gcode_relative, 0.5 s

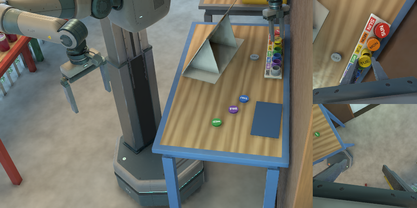R 410 -531 459, 0 0 -100, 0 -100 0, 128. L 378 613 82, 22 -10 -97, 38 93 -1, 45. Base. Camera 1394 -998 1356, -59 44 -67, 67 73 -11

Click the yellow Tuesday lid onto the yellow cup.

T1 G91 G1 X0.3 Y0.2 Z0.0
T2 G91 G1 X-0.5 Y2.2 Z-2.2 A0.2 B0.0 C0.4 S35.4
